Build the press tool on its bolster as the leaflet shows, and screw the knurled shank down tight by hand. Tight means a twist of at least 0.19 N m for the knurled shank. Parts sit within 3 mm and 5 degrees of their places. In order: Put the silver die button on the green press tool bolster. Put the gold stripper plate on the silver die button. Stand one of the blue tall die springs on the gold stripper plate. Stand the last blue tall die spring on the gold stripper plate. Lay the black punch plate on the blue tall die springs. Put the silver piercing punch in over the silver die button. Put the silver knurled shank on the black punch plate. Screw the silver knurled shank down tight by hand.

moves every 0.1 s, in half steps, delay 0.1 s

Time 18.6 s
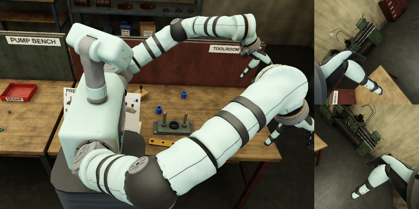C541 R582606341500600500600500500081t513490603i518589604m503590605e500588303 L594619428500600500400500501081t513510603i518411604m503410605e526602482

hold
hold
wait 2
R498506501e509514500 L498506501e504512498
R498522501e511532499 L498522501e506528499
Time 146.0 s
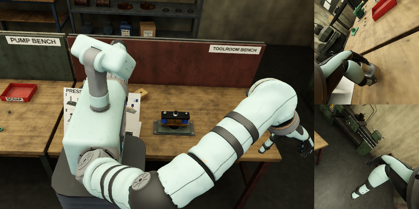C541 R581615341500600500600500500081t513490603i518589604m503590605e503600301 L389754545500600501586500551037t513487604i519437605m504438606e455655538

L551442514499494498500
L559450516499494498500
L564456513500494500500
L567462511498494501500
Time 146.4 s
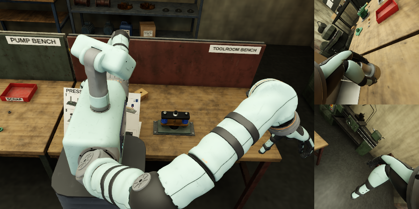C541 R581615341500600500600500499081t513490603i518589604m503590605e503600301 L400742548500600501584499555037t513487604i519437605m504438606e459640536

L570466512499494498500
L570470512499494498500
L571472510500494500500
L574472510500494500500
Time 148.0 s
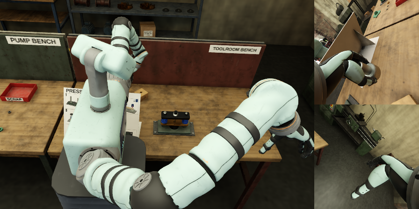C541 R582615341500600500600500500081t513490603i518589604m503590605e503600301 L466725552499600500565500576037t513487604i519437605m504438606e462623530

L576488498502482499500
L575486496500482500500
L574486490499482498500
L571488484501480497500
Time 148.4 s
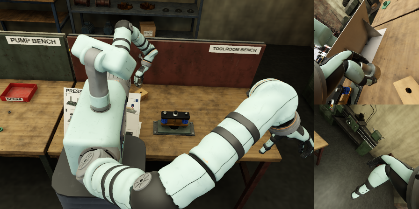C541 R582615341500600500600500500081t513490603i518589604m503590605e503600301 L484723551499600500554500584037t513487604i519437605m504438606e464628532

L568488479502480499500
L567490473500478500500t503474493
L570490469499478498500
L569490468501478497500
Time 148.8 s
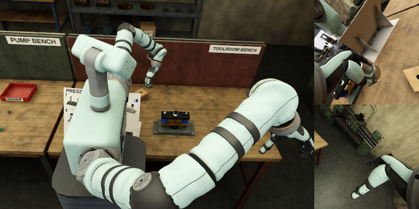C541 R582615341500600500600500500081t513490603i518589604m503590605e503600301 L500721547499600500540500592037t513487604i519437605m504438606e466633534

L567492464501476497500
L564494459499474498500
L562494455499472498500
L559492453500470500500
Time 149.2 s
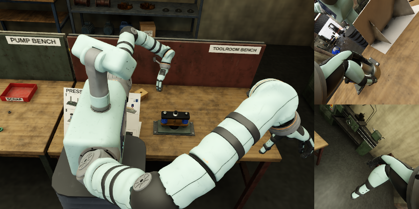C541 R582615341500600500600500500081t513490603i518589604m503590605e503600301 L515721539500600500522500598037t513487604i519437605m504438606e469637535

L554490448501470497500
L548492449501468497500
L541492446499468498500
L536494444499468498500
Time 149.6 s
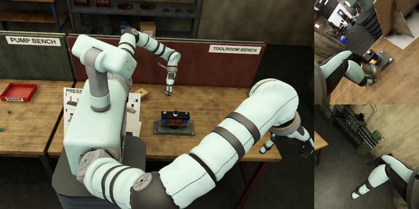C541 R582615341500600500600500500081t513490603i518589604m503590605e502600301 L528720528499600501498499600037t513487604i519437605m504438606e471638535

L531496440499468498500
L528498437499468498500
L521500434502468499500
L515500431502468499500
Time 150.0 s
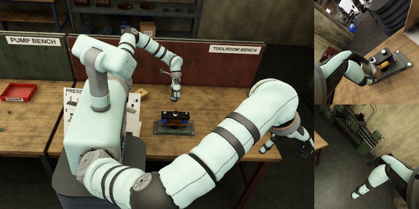C541 R582615341500600500600500500081t513490603i518589604m503590605e502599301 L535721515499600500474500597037t514487604i519437605m504438606e471638535

L510502438499472498500
L504506448499478498500
L500508462499486498500
L499504473499490498500
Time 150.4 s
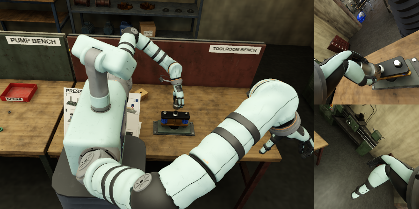C541 R582615341500600500600500500081t513490603i518589604m503590605e503599301 L538723502499600501454499589037t514487604i519437605m504438606e471638535

L498500483
hold
hold
hold
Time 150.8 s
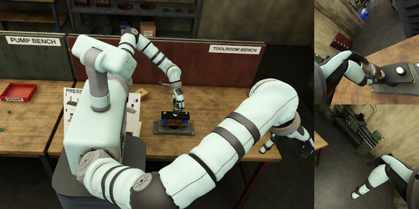C541 R582615341500600500600500500081t513490603i518589604m503590605e503599301 L538724498500600500450500587037t514487604i519437605m504438606e471638535

Lt501475494
hold
hold
L496494497
hold
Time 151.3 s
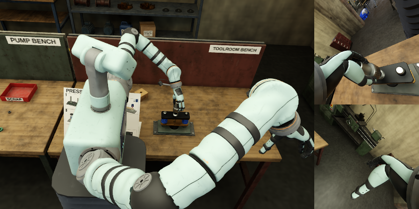C541 R582615341500600500600500500081t513490603i518589604m503590605e503599301 L538724498500600500450500587037t513487604i519437605m504438606e471638535

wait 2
L497496499
L496498497
L495500496
L494500497502500499500
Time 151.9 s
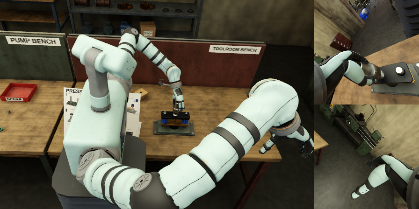C541 R582615341500600500600500500081t513490603i518589604m503590605e503599301 L538724498500600500450500587037t513487604i519437605m504438606e471638535

L495502498
L496504497
L496504497
L496504497
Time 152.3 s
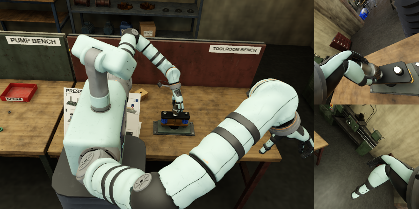C541 R582615341500600500600500500081t513490603i518589604m503590605e503599301 L537726498500600501450499587037t513487604i519437605m504438606e471639535

L498504496
L499504498
L499504498
L498502496
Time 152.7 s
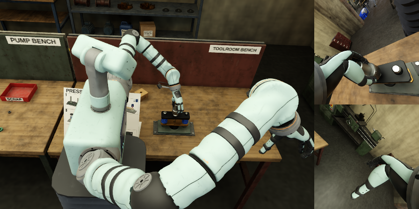C541 R582615341500600500600500500081t513490603i518589604m503590605e503599301 L537728498500600501450499587037t513487604i519437605m504438606e472640535

hold
L496498497e506496499
hold
hold
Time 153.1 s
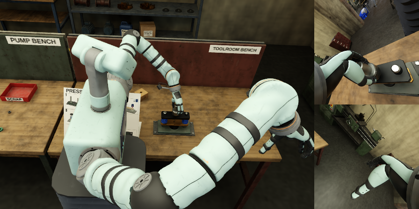C541 R582615341500600500600500500081t513490603i518589604m503590605e503599301 L537730498500600501450499587037t513487604i519437605m504438606e473641536

hold
hold
hold
L498496496
L498498496
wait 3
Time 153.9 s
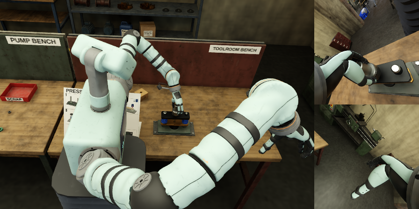C541 R582615341500600500600500500081t513490603i518589604m503590605e502599301 L537730498500600501450500587037t513487604i519437605m504438606e473641536

L497498499500508500500
L497498499500516500500
L496498497500526500500
L496498497500534500500
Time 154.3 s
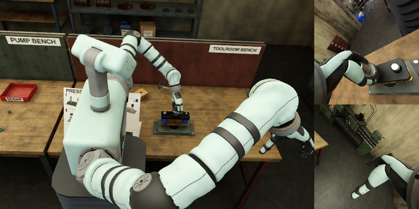C541 R582615341500600500600500500081t513490603i518589604m503590605e503599301 L537730498501600501458500591037t513487604i518437605m504438606e473642536

L497498499500536500500
L499498498500536500500
L499498498502536499500
L497500499502536499500
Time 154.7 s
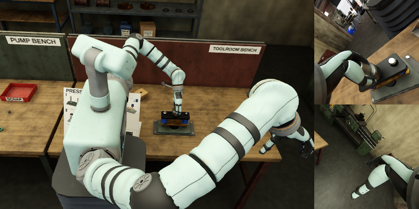C541 R582615341500600500600500500081t513490603i518589604m503590605e503599301 L537730498501600500485500599037t513487604i519437605m504438606e477645536

L497498499500536500500
L499498498501536502500
L497498499501536502500
L497498499500538500500
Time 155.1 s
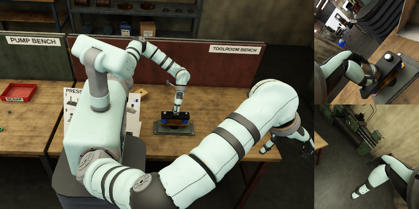C541 R582615341500600500600500500081t513490603i518589604m503590605e503599301 L537730498501600500513500599037t513487604i519437605m504438606e481649535

L497498499500538500500
L497498499502536499500
L497498499502536499500
L497498499500536500500
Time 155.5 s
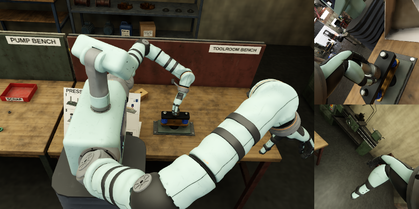C541 R582615341500600500600500500081t513490603i518589604m503590605e502599301 L537730498501600500540499592037t513487604i518437605m504438606e486652534

L497498499500536500500
L497498499500536500500
L497498499501536502500
L497498499502536499500
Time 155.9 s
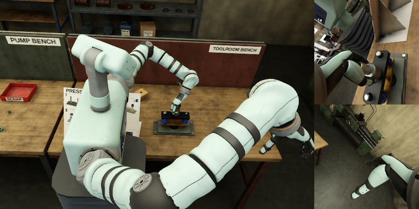C541 R582615341500600500600500500081t513490603i518589604m503590605e502599301 L537730498501600499564500577037t513487604i518437605m504438606e491655533

L496498497502536499500
L497498499500536500500
L497498499500536500500
L497498499500536500500
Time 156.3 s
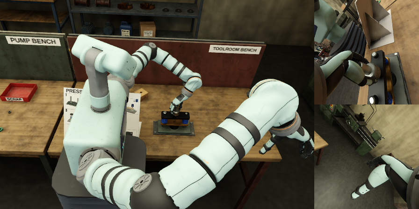C541 R582615341500600500600500500081t513490603i518589604m503590605e502599301 L536730498501600499583500556037t513487604i518437605m504438606e495655531

L496498497501536502500
L496498497503536501500
L497498499502536499500
L497498499500536500500
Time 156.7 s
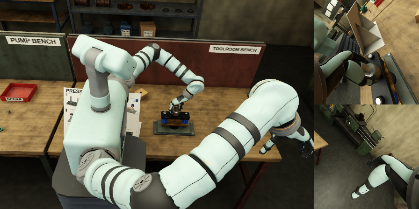C541 R582615341500600500600500500081t513490603i518589604m503590605e502599301 L536730498500600500595500531037t513487604i519437605m504439606e500655529

L497498499500538500500
L497498499500538500500
L497498499500536500500
L497498499500536500500
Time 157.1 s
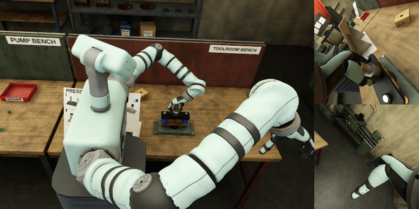C541 R582615341500600500600500500081t513490603i518589604m503590605e502599301 L536730498500600499600500502037t513487604i519437605m504439606e503654527

L498498501500536500500
L498496501500536500500
L497496499502536499500
L497498499502536499500
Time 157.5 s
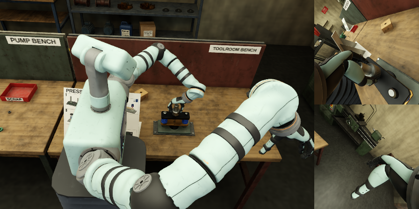C541 R582615341500600500600500500081t513490603i518589604m503590605e502599301 L536730498500600499597500474037t513487604i518437605m504439606e506652525

L498498501500536500500
L499496498500536500500
L499496498500536500500
L498498501500536500500
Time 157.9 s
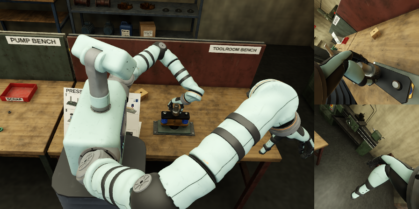C541 R582615341500600500600500500081t513490603i518589604m503590605e502599301 L536730498500600500586500448037t513487604i519437605m504439606e507650524

L500498500500536500500
L499498498500536500500
L499498498500536500500
L500498500500536500500
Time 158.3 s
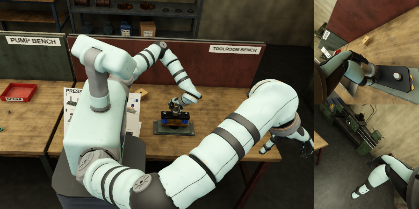C541 R582615341500600500600500500081t513490603i518589604m503590605e502599301 L536730498500600500568500427037t513487604i519437605m504438606e508648523

L499498498500536500500
L497498499500536500500
L498498501500536500500
L500498500500536500500
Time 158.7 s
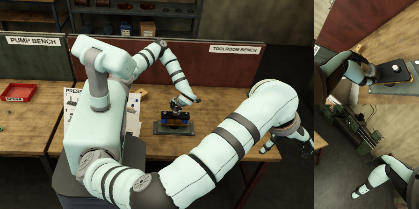C541 R582615341500600500600500500081t513490603i518589604m503590605e502599301 L536730498499600500545500411037t513487604i519437605m504439606e508646523

L497498499502528499500
L497498499502520499500
L498498501500510500500
hold
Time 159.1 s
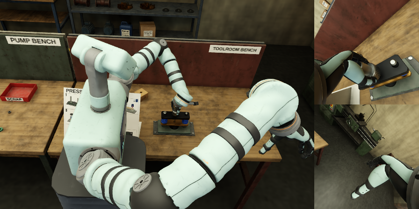C541 R582615341500600500600500500081t513490603i518589604m503590605e502599301 L536730498499600500526500404037t513487604i519437605m504439606e508645524

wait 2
Lt501480496i498512498m500507498
Lt500493499i499504499m500502499
Lt500501500i500499500m500499500
L497500499t500501500i501499500m500499500
Lt500501500i501498500m500498500
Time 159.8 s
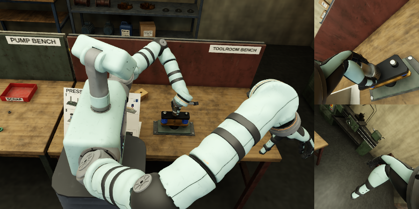C541 R582615341500600500600500500081t513490603i518589604m503590605e502599301 L536730498499600500526500404040t513489604i518436605m503437606e507645524

Lt500502500i500498500m500497500
Lt500505500i500495500m500493500
Lt500506500i500493500m500491500
Lt500504500i499494500
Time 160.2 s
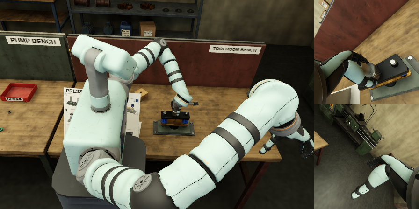C541 R582615341500600500600500500081t513490603i518589604m503590605e502599301 L536730498499600500526500404048t513493605i519432605m503432606e508645524

Lt500501500
Lt500499500
L499496498500486500500
L499496498500470500500
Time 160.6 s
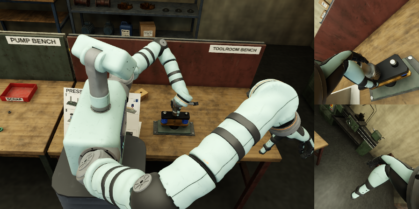C541 R582615341500600500600500500081t513490603i518589604m503590605e502599301 L536730498499600500528500404055t513495605i518428605m503427606e508645524

L497498499500452500500
L497498499500438500500
L497496499500432500500
L496496497500430500500
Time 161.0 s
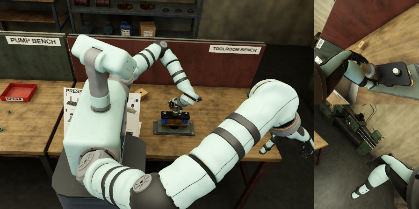C541 R582615341500600500600500500081t513490603i518589604m503590605e502599301 L536730498499600500563500423054t513494605i518428605m503427606e509647523

L496498497499432498500
L497498499499432498500
L497496499500432500500
L497496499500432500500
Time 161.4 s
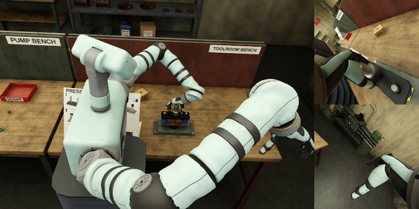C541 R582615341500600500600500500081t513490603i518589604m503590605e502599301 L536730498500600500594500466054t513494605i518427605m503427606e507651525

L499496498500432500500
L499496498500432500500
L497498499499434498500
L496498497499434498500
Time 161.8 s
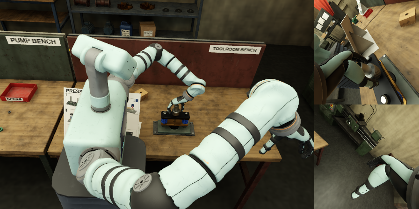C541 R582615341500600500600500500081t513490603i518589604m503590605e502599301 L536730498500600500598500519054t513494605i518427605m503427606e503654527

L499496498500432500500
L499496498500432500500
L497498499499432498500
L497498499499432498500
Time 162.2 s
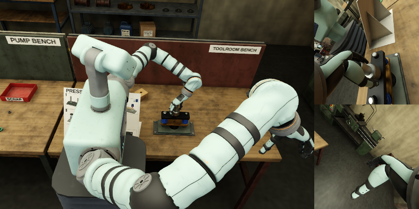C541 R582615341500600500600500500081t513490603i518589604m503590605e502599301 L536730498500600500575500566054t513494605i518427605m503427606e495656531

L498496496500432500500
L498496496499432498500
L499498498499432498500
L496498497499432498500
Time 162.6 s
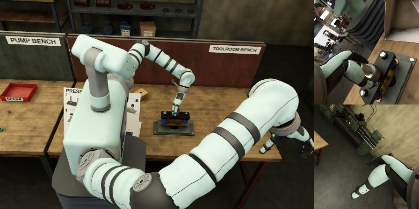C541 R582615341500600500600500500081t513490603i518589604m503590605e502599301 L537730497500600500531500595054t513494605i518427605m503427606e485653534

L496496497499432498500
L499496498499432498500
L499496498500432500500
L496496497500436500500
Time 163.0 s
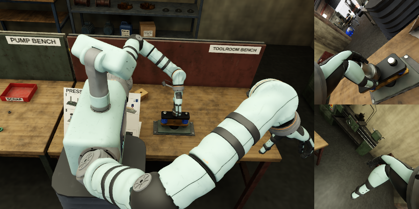C541 R582615341500600500600500500081t513490603i518589604m503590605e502599301 L537730498500600500478500598054t513494605i518427605m503427606e477647536

L496498497499448498500
L498498496501462497500
L498496496501480497500
L497496499
